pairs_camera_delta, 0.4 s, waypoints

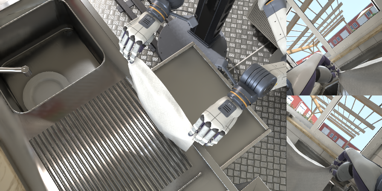R -35 -112 944, -41 71 58, -50 36 -79, 0, tips 16 39 123, 20 49 125, 5 46 125, -13 47 122, -27 49 109. L 142 107 866, -47 66 59, 58 -28 77, 0, tips 16 -39 126, 23 -50 125, 3 -46 125, -12 -47 122, -28 -49 109. Camera 2056, 2 -34 -94

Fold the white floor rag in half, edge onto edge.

R: position x=+0 y=+0 z=+0 thumb thumb_x=+3 thumb_y=+21 thumb_z=-9 index index_x=-1 index_y=-15 index_z=-7 middle middle_x=+0 middle_y=-6 middle_z=-3 ring ring_x=+0 ring_y=+1 ring_z=+0 little little_x=+0 little_y=+0 little_z=+0 | L: position x=+0 y=+0 z=+0 thumb thumb_x=+2 thumb_y=-31 thumb_z=-14 index index_x=-3 index_y=+15 index_z=-7 middle middle_x=+2 middle_y=+5 middle_z=-3 ring ring_x=+0 ring_y=+0 ring_z=+0 little little_x=+1 little_y=+0 little_z=+0
